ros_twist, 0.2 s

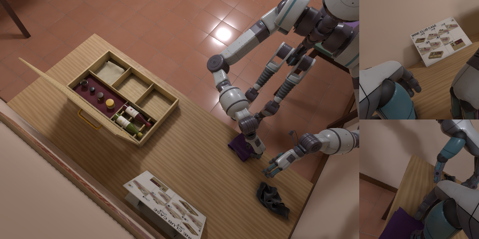R 696 76 853, 0 -1 -100, 24 97 -1, 24, tips 21 36 153, 30 80 155, 6 80 155. L 760 191 929, 28 -21 -93, -94 10 -31, 70, tips 21 -13 153, 30 -103 155, 5 -103 155. Base. Camera 1336 -141 2197, -37 -17 -91, -58 81 8

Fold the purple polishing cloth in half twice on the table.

right_twist: {linear: {x: -0.001, y: -0.001, z: -0.012}, angular: {x: 0.00, y: 0.00, z: 0.00}}
right_gripper: {position: 0.024}
right_thumb: {thumb_x: 0.000, thumb_y: 0.000, thumb_z: 0.000}
right_index: {index_x: 0.000, index_y: 0.000, index_z: 0.000}
right_middle: {middle_x: 0.000, middle_y: 0.000, middle_z: 0.000}
left_twist: {linear: {x: 0.000, y: 0.000, z: 0.000}, angular: {x: 0.00, y: 0.00, z: 0.00}}
left_gripper: {position: 0.070}
left_thumb: {thumb_x: 0.000, thumb_y: 0.000, thumb_z: 0.000}
left_index: {index_x: 0.000, index_y: 0.000, index_z: 0.000}
left_middle: {middle_x: 0.000, middle_y: 0.000, middle_z: 0.000}
cmd_vel: {linear: {x: 0.000, y: 0.000}, angular: {z: 0.00}}
